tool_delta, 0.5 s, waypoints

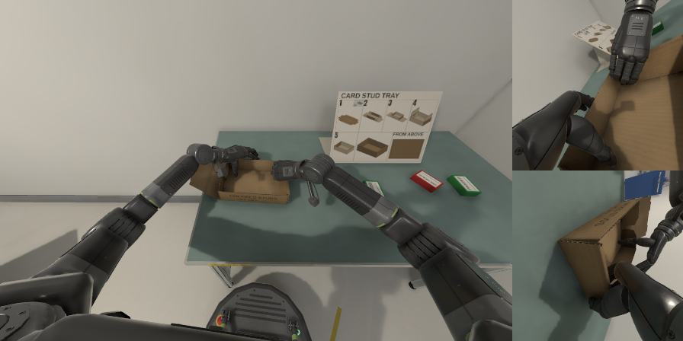R 119 544 461, 20 73 66, -98 20 7, 23, tips 17 35 124, 21 77 126, 3 70 124, -13 63 119, -28 79 110. L -45 537 502, 28 94 19, -78 34 -53, 96, tips 15 11 122, 21 -108 123, 4 -106 125, -13 -107 121, -28 -104 102. Base. Head 6 46. Camera 571, 0 75 66, 100 1 0

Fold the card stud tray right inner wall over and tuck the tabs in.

R500500501500500500482t501527491i501488497m501487495r502484492l500500500 L501505512503500501500t498496501i501497498m500500500r500500500l500500500 B500500500
